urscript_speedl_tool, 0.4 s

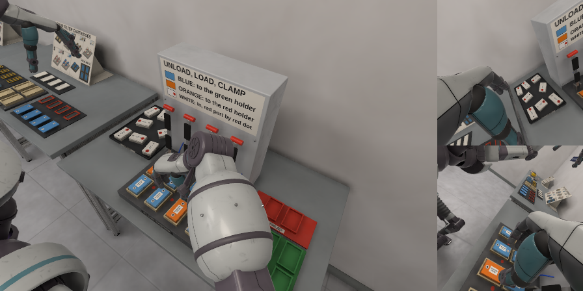R -107 593 400, 0 100 0, -84 0 54, 62, tips 21 17 153, 30 99 155, 6 99 155. L -517 353 726, 0 100 0, -54 0 -84, 119, tips 21 14 152, 30 -130 154, 6 -130 154. Base. Camera 795, 4 70 71, 100 -6 0

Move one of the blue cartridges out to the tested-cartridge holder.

speedl(in_tool([-0.029, 0.120, 0.116, 0.00, 0.00, 0.00]), a=5) # right
rq_move(122) # right
set_thumb([0.000, 0.000, 0.000]) # right
set_index([0.000, 0.000, 0.000]) # right
set_middle([0.000, 0.000, 0.000]) # right
speedl(in_tool([0.000, 0.000, 0.000, 0.00, 0.00, 0.00]), a=5) # left
rq_move(0) # left
set_thumb([0.000, 0.000, 0.000]) # left
set_index([0.000, 0.000, 0.000]) # left
set_middle([0.000, 0.000, 0.000]) # left
set_base([0.000, 0.000, 0.000])
